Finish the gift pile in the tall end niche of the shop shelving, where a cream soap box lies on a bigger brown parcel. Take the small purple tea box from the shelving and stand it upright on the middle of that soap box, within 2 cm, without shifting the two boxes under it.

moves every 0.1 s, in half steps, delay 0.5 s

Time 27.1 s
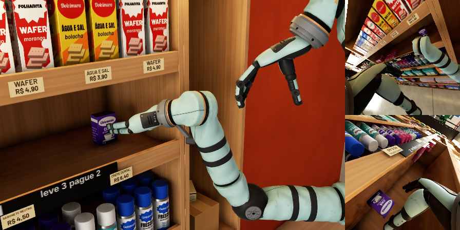C518 R470575459453526585413506451081t513490603i518589604m503590605e546622441 L542544400500600500600500498081t513510603i518411604m503411605e589556355

R485504519
R490502515
R493500508
R498498501
hold
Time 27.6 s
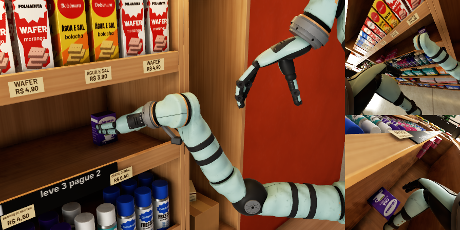C518 R462578467455525586413507452081t513490603i518589604m503590605e546619443 L542544400500600500600500498081t513510603i518411604m503411605e589556355

hold
hold
hold
R503498496
hold
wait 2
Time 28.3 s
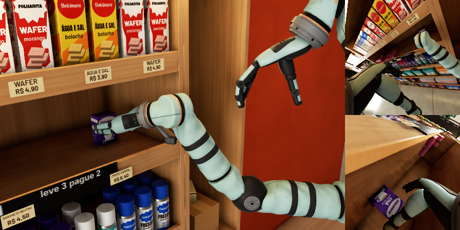C518 R459579470455525585413507452081t513490603i518589604m503590605e546618444 L542544400500600500600500498081t513510603i518411604m503411605e589556355

R502496499
R501494502
R498496505
R498498508
R497496506
R496498505
R497498506
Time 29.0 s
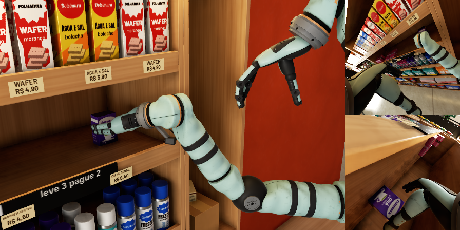C518 R458579470455525585413507452081t513490603i518589604m503590605e546618444 L542544400500600500600500498081t513510603i518411604m503411605e589556355

R497496506
R497496504
R498496505
R497496506
R497496506
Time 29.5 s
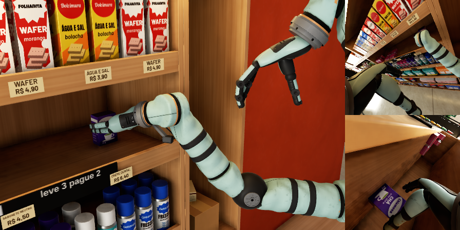C518 R457579473455525586413507452081t513490603i518589604m503590605e546616445 L542544400500600500600500498081t513510603i518411604m503411605e589556355

R497498506
R498498505
R498498505
R496498505500498500500
R496498505
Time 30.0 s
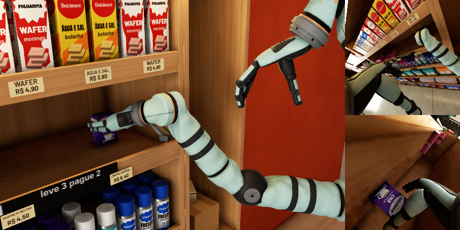C518 R455579475455525585413507452081t513490603i518589604m503590605e547614446 L542544400500600500600500498081t513510603i518411604m503411605e589556355

R498498505
R498496505
R499496503
hold
hold
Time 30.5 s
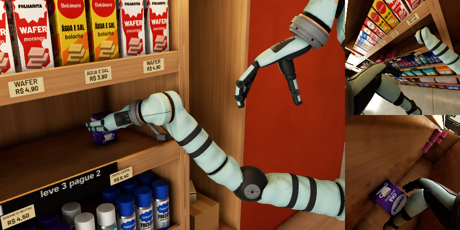C518 R453580477454525585413507451081t513490603i518589604m503590605e547612447 L542544400500600500600500498081t513510603i518411604m503411605e589556355

R503498496502498499500t500502501i500498501m500498500
R499498498t500505501i500495501m500495500
R500496500500498500500
R501494502500496500500t500506500i500494500m500495500
Rt500506500i500495500m500495500
Rt500506500i500495500m500495500
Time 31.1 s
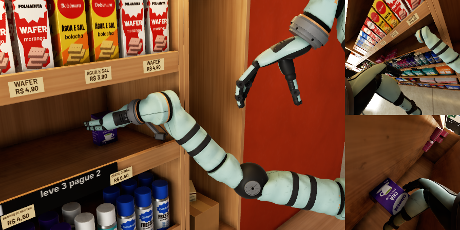C518 R452580479454525585413507451081t513490603i518589604m503590605e547611448 L542544400500600500600500498081t513510603i518411604m503411605e589556355

Rt500506500i500495500m500495500
Rt500506500i500495500m500495500
Rt500506500i500495500m500495500
Rt500506500i500495500m500495500
Rt500501500i500499500m500495500
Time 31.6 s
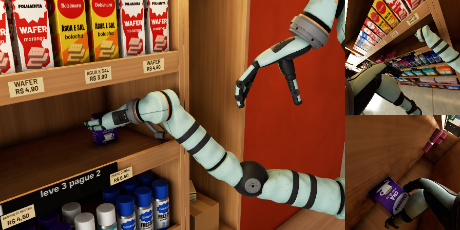C518 R451580480452525584414508449072t513497604i518581605m503583605e547609448 L542544400500600500600500498081t513510603i518411604m503411605e589556355

Rm500495500
Rt500504500i500497500m500499500
Rt500510500i500495500
Rt500513500i500493500m500499500
Rm500498500
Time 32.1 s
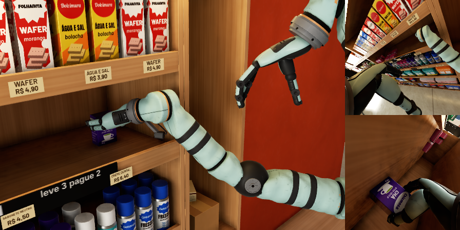C518 R451580479452525584414508449059t513504604i518575605m504575605e547609448 L542544400500600500600500498081t513510603i518411604m503411605e589556355

Ri500492500m500496500
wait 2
R503492494
R507486492
R510482490500502500500
R513480486
R519478476
R526476468
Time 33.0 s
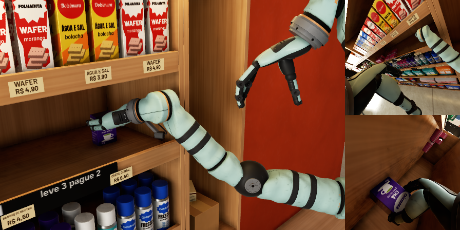C518 R451580479452525584414508449056t513506604i518575605m504575605e547609448 L542544400500600500600500498081t513510603i518411604m503411605e589556355

R528478467
R528482469
R528484469
R529484470
R530486472
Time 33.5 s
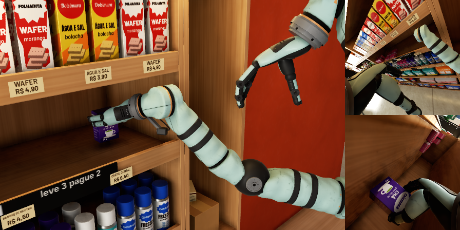C518 R453575475453525584414508449056t513506604i518575605m504575605e548608447 L542544400500600500600500498081t513510603i518411604m503411605e589556355

R533486473e500514500
R533486473500498500500e499512498
R530488475e501510493
R526490477e501508493
R523492479500500500500e500506496
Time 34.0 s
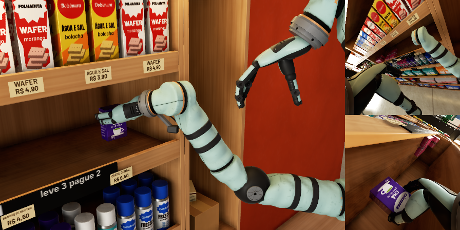C518 R461571467453525584414508449056t513506604i518575605m504575605e547611443 L542544400500600500600500498081t513510603i518411604m503411605e589556355

R518494483
R514494488
R510496493
hold
hold
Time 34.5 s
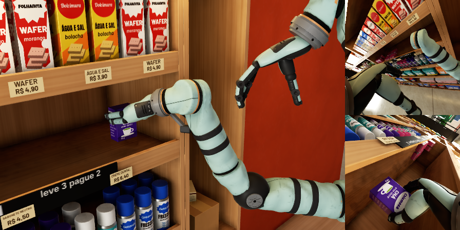C518 R468569461452525584415508448056t513506604i518575605m504575605e546614442 L542544400500600500600500498081t513510603i518411604m503411605e589556355

R510496493
R517494486
R524494480
R530494475500498500500
R538494470
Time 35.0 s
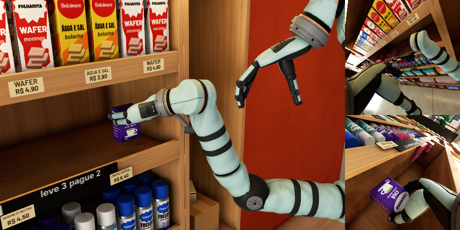C518 R470569459452525584415508448056t513506604i518575605m504575605e546615441 L542544400500600500600500498081t513510603i518411604m503411605e589556355

R547494470
R554496473500500500500t502511500i499492500
R557498476500498500500e498514505
R558496482e499510512
R558496489e499504514
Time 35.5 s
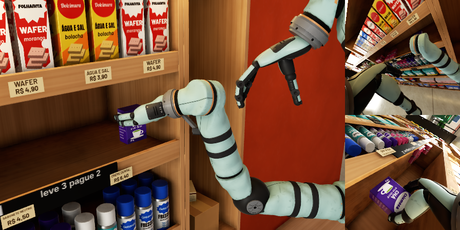C518 R475569455451525583415508447056t513506604i518575605m504575605e546617440 L542544400500600500600500498081t513510603i518411604m503411605e589556355

R555498497499500498500
R552498504t499511499
R552498508499502498500
R554498512500504500500e500502516
R554500516500506500500e500510487
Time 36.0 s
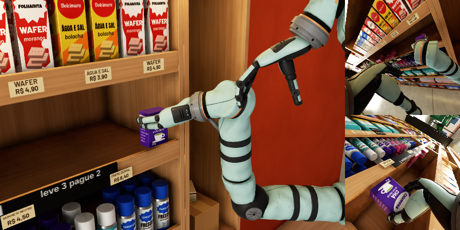C518 R489568448449525583416507446056t514506605i517575605m503574606e546621440 L542544400500600500600500498081t513510603i518411604m503411605e589556356

R554502521500508500500e504516452
R553504522499510498500e504518432
R551506522499512498500e508514427
R546508525499512498500e509512433
R543508529502512499500e510510447
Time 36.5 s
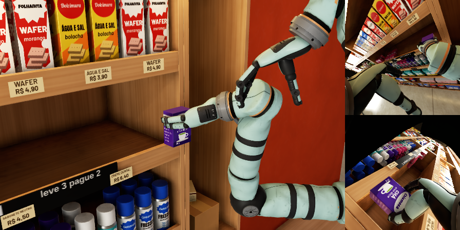C518 R504569451450524583416507447056t513506604i517575605m503575606e546622445 L542544400500600500600500498081t513510603i518411604m503411605e589556356

R541508534502512499500
R543508541499512498500
R542508543499512498500e500502500
R539510543500512500500
R534512541500512500500
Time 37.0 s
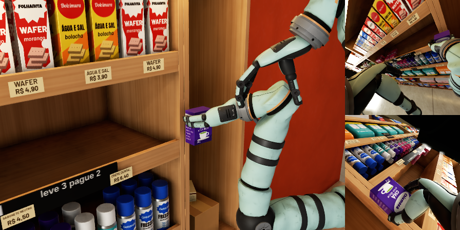C518 R517572458456525586412507453056t513506604i517575605m503575606e547626429 L542544400500600500600500498081t513510603i518411604m503411605e589556355

R530516538502512499500
R530518534502510499500t499511500i500492500m500496499e501510502
R528518530500510500500e502510499
R523516526500510500500e499514507
R520518524500510500500e498520517
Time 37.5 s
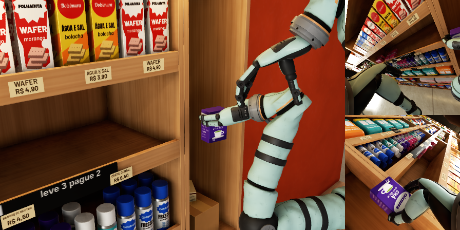C518 R527575470465525590408507462056t513506604i517575605m503575606e548627425 L542544400500600500600500498081t513510603i518411604m503411605e589556355

R513520527500508500500
R505522534500508500500
R498526538499508498500
R493530542500508500500
R488530545500506500500
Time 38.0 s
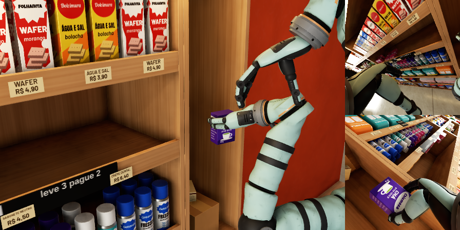C518 R534581479473525593405507471056t512506604i517574605m503574605e548630426 L542544400500600500600500498081t513510603i518411604m503411605e589556355

R484532545500506500500
R482534542500506500500e516554571
R482536537500506500500e519552547
R480536534500506500500e522550540
R477534529501504502500e525548546
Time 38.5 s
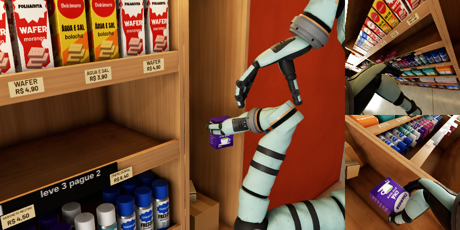C518 R534589490481525595403508478056t512506604i517574605m503574605e547639437 L542544400500600500600500498081t513510603i518411604m503411605e589556355

R477530529501504502500e526542543
R475530529500506500500e524536535
R475528529500506500500
R475530529500506500500
R475530529500506500500
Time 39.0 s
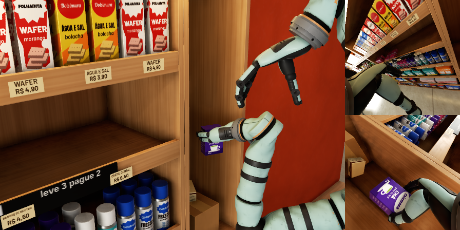C518 R527600502487525596402508484056t512506604i517574605m503574605e552652453 L542544400500600500600500498081t513510603i518411604m503411605e589556355

R476532527501504502500
R477534524503504501500
R479534520
R481534519t501511500
R484538520500500500500
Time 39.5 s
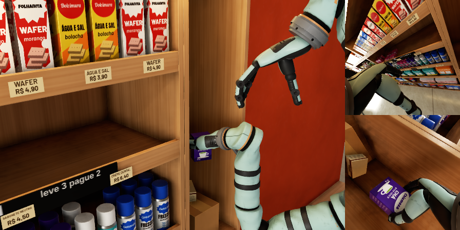C518 R520609511493525596401508490056t512506604i517574605m503574605e558662462 L542544400500600500600500498081t513510603i518411604m503411605e589556355

R484544518
R484544513
R488538511e520524503
R490532507e518520504
R494524506
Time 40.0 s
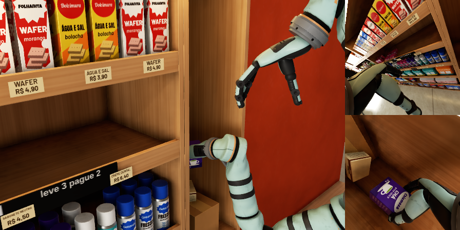C518 R513620518495525597401508493056t512506604i517574605m503574605e563669464 L542544400500600500600500498081t513510603i518411604m503411605e589556355

R497514504
R500504500
R501498497
hold
hold
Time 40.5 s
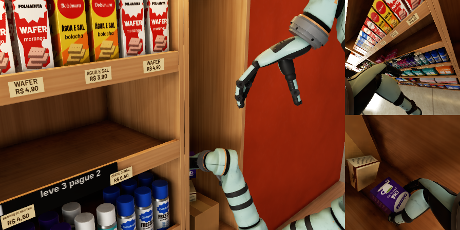C518 R509631523495525597401508493056t513506604i517574605m503574605e568676464 L542544400500600500600500498081t513510603i518411604m503411605e589556355

R504498498
R504502498
R504504498499500503500
R502506499
R502506499
R502506499
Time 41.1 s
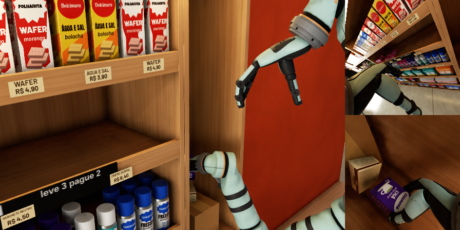C518 R508633523495525597401508493056t513506604i517574605m503574605e569677464 L542544400500600500600500498081t513510603i518411604m503411605e589556355

R503506501
R503506501
R504508498
R503508496
R503506496
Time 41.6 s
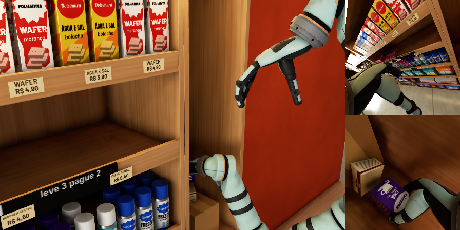C518 R508636524495525597400507493056t513506604i517574605m503574605e570678463 L542544400500600500600500498081t513510603i518411604m503411605e589556355

R503506496
R503504496
R503500496
R504500498
R504500498
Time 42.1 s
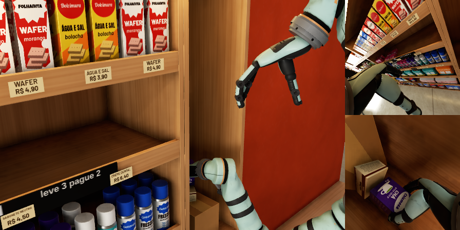C518 R508639524495525597400507493056t513506604i517574605m503574605e572680463 L542544400500600500600500498081t513510603i518411604m503411605e589556355

R503500496
hold
hold
hold
R504498498
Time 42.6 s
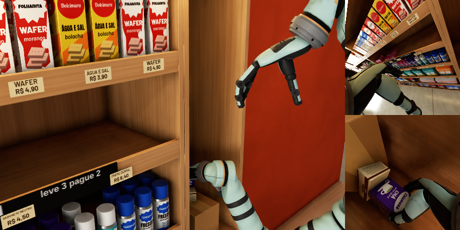C518 R508641524495525597400507493056t513506604i517574605m503574605e573681462 L542544400500600500600500498081t513510603i518411604m503411605e589556355

hold
R503496496
hold
hold
hold
hold
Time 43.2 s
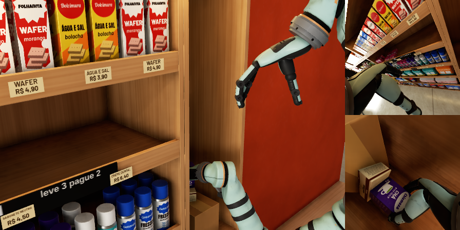C518 R508641524495525597400507493056t512506604i517574605m503574605e573681462 L542544400500600500600500498081t513510603i518411604m503411605e589556355

hold
Rt502510500i500493501m500497500
R502496499t501504500i500497500m500499500
Rt500499500i500501500m500501500
hold
Rt500498500i500502500m500502500
Rt500498500i500502500m500502500
Rt500496500i500504500m500504500
Rt500491500i500508500m500509500
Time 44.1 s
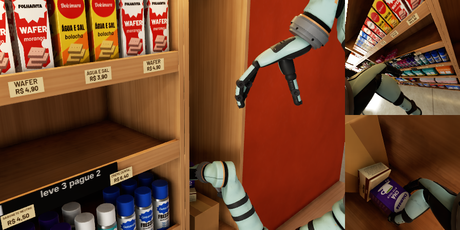C518 R508641524495525597400507493059t512504604i517576605m503575605e573681462 L542544400500600500600500498081t513510603i518411604m503411605e589556355

Rt500487499i500509500m500512500
hold
Ri500505499
hold
hold
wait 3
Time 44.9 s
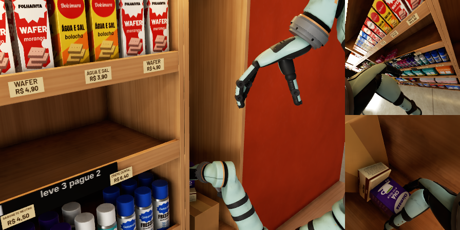C518 R508641524495525597400507493081t512491604i517587605m503588605e573681462 L542544400500600500600500498081t513510603i518411604m503411605e589556355

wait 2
R504492491
R507490483
R507486476
R509482470
R513478466e499500498
R518474463e500498504
R523470467e499496510
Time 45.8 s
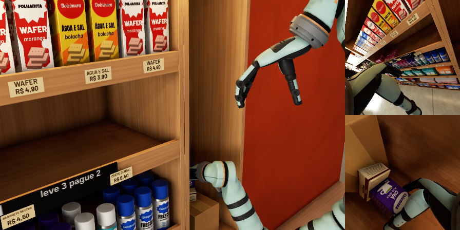C518 R508641523495525597400507493081t512489603i518589604m503589605e573681462 L542544400500600500600500498081t513510603i518411604m503411605e589556355

R523468471e494492506
R521466472e487490498
R523464471
R526464472
R526464472
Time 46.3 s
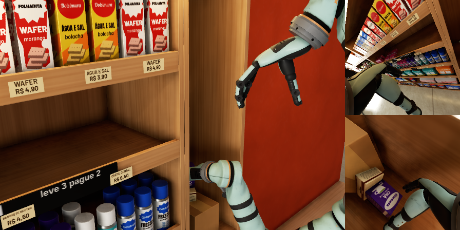C518 R511636515495525597400507493081t512489603i517589604m503589605e572681460 L542544400500600500600500498081t513510603i518411604m503411605e589556355

R527464474
R531464477500498500500
R531466477
R529466478500498500500
R528464476500498500500e483478502
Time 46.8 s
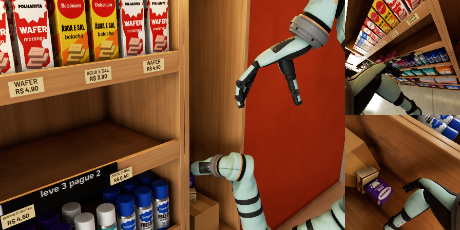C518 R517627508495525597400507493081t512489603i517589604m503589605e569678460 L542544400500600500600500498081t513510603i518411604m503411605e589556355

R527462474500498500500e481474503
R525462475500498500500e478470498
R525460475500498500500e475468488
R523460476500498500500e473464471
R523460476500496500500
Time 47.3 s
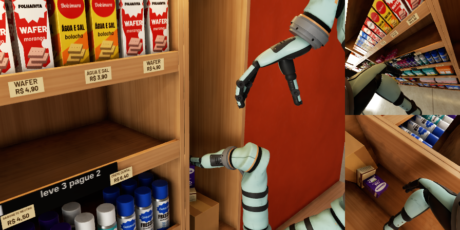C518 R525618502493525597401507491081t512489603i517589604m503589605e564673456 L542544400500600500600500498081t513510603i518411604m503411605e589556355

R523460479
R519460481500498500500
R516464484
R514470488
R510476490500498500500
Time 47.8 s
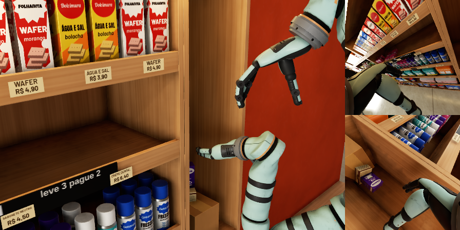C518 R531609496490525596401507488081t512489603i517589604m503589605e558665453 L542544400500600500600500498081t513510603i518411604m503411605e589556355

R509482491
R506488494
hold
hold
hold
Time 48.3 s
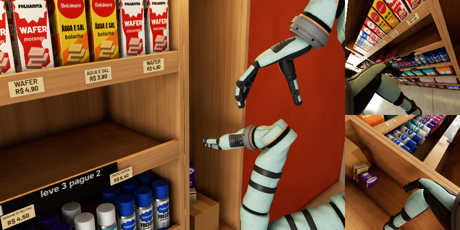C518 R535600492488525596401507486081t512489603i517589604m503589605e552654443 L542544400500600500600500498081t513510603i518411604m503411605e589556355

hold
hold
hold
hold
hold
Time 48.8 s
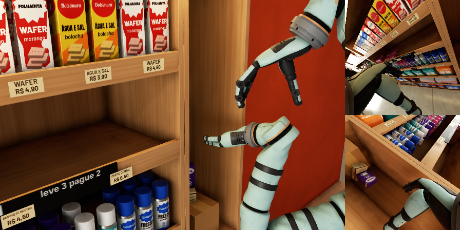C518 R535598491487525596401507485081t512489603i517589604m503589605e551651441 L542544400500600500600500498081t513510603i518411604m503411605e589556355

hold
hold
hold
hold
hold
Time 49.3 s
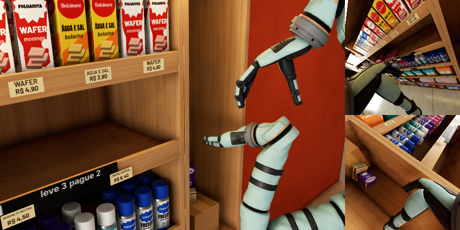C518 R535598491487525596401507485081t512489603i517589604m503589605e551651441 L542544400500600500600500498081t513510603i518411604m503411605e589556355

done
